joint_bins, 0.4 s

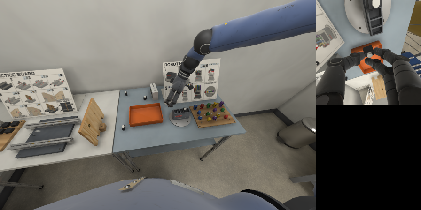R joints 119 34 -120 123 -46 24 7, 589 -21 128, -18 34 -92, -98 5 21, 9, tips 0 -20 176, 15 22 178, -15 0 174. Torso joints 579. Base. Camera 134 2 612, 65 6 -75, 9 -100 0

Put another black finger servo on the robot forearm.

135 155 117 140 121 129 117 0 128 128 128 128 128 128 128 128 128 128 128 128 128
